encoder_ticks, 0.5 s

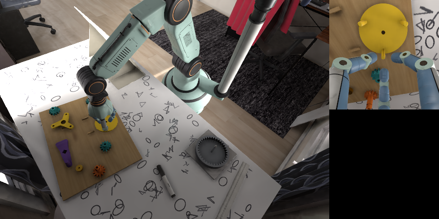R joints 18 10 104 5 53 -129, 442 -135 73, 0 0 -100, -31 95 0, 29, tips 0 -23 146, 20 11 146, -19 11 146. Torso joints 48. Base. Camera 686 252 753, -54 -26 -80, -54 84 9
2255,2165,3233,2110,2646,578,29,0,-23,146,20,11,146,-19,11,146,48,0,0,2048

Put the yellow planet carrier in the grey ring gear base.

2253,2186,3252,2113,2605,575,32,0,-24,147,20,12,147,-20,12,147,48,0,0,2048
